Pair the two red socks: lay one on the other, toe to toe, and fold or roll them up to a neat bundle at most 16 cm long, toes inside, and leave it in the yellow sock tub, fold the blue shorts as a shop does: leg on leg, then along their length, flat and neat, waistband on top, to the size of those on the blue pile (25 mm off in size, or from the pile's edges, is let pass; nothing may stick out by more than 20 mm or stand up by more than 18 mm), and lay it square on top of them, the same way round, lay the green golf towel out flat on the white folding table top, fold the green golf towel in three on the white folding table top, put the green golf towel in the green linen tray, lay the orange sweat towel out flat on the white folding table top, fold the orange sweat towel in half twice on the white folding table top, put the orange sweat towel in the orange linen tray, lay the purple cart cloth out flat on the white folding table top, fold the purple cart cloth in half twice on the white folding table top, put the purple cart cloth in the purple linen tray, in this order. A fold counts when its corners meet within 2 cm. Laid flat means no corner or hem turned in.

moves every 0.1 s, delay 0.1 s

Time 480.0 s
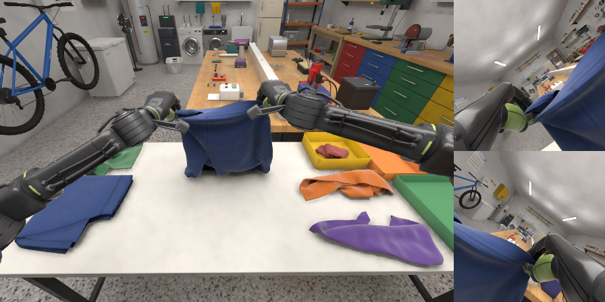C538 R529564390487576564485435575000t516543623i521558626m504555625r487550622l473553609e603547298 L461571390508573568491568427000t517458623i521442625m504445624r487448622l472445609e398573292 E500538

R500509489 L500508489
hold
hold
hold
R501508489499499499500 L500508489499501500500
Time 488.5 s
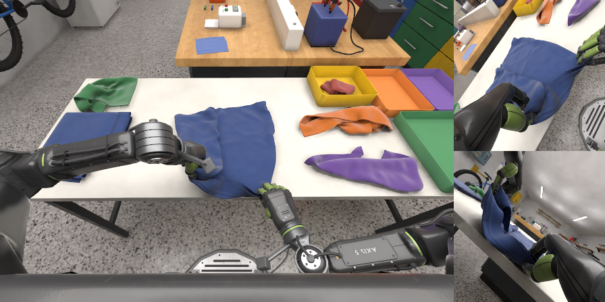C555 R530641309480577561476436573000t517543623i521558626m504555625r487550622l473553609e616591268 L479620317491598481459479411000t517458623i521442625m504445624r487448622l472445609e398579292 E500555

R498491506499499500500 L496499504501500499500
R497485512497498499500 L493498507502500499500
R496479518496498499500e504484513 L491498510503501499500
R495474521496497499500e503481516 L491497512504501498500
R494472523496497498500e503479516 L490496513504501498500
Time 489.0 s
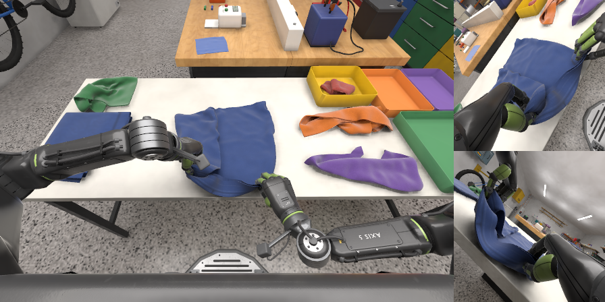C555 R528632317479580556473440576000t517543623i521558626m504555625r487550622l473553609e618585273 L476620322493599486458484411000t517458623i521442625m504445624r487448622l472445609e395578289 E500555

R494471523496497498500e502479515 L489496513503501498500
R494470522496497498500e502478515 L490496513504501498500
R494469521497496499500e501478515 L491495513504501498500
R493468520497496499500 L491494513504501498500
R493468519497497499500 L492493512504501498500
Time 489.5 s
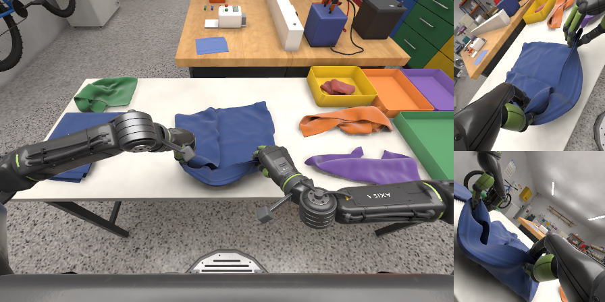C555 R525618328479584549466446577000t517543623i521558626m504555625r487550622l473553609e619575280 L471618329496600492456490411000t517458623i521442625m504445624r487448622l472445609e391575286 E500555

R493469519498497499500 L493493511504501498500
R493469518499497500500 L494493510503501498500
R493468518499497500500e497476512 L495493510503501498500
R493468516499497500500e497475512 L497493510504501498500
R493468515500497500500e497477510 L498493509504501498500
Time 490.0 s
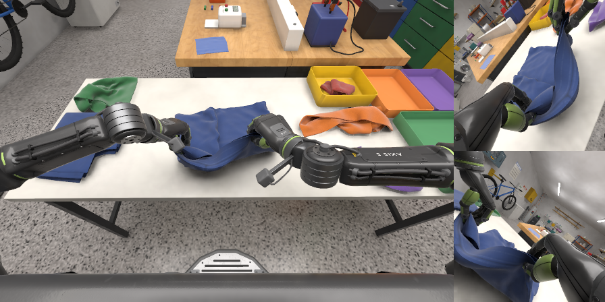C555 R520600339477586545461450577000t517543623i521558626m504555625r487550622l473553609e617561288 L468615336499600499453499412000t517458623i521442625m504445624r487448622l472445609e388573283 E500555

R493468515500497500500 L499492508503501498500
R493466515501497500500 L500490508504501498500
R492466514501497500500 L500491507504501498500
R492466513501497501500 L500490507503501498500
R492466512502497501500e495479506 L500489507503502498500e500499500
